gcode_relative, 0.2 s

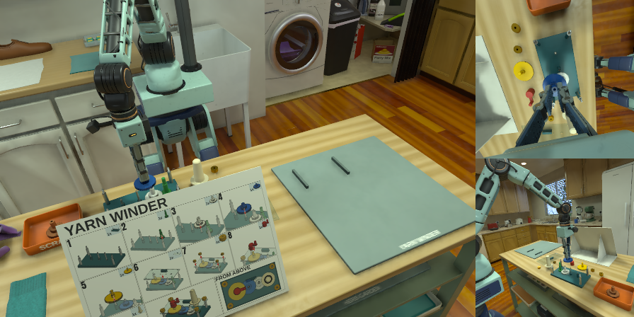R 474 -181 139, 0 1 -100, -100 -7 0, 13. Base. Camera 1270 -192 740, -74 28 -61, 39 92 -6

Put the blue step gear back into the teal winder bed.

G91 G1 X-15.7 Y-23.5 Z-11.0 A0.0 B0.1 C-1.1 S7.3
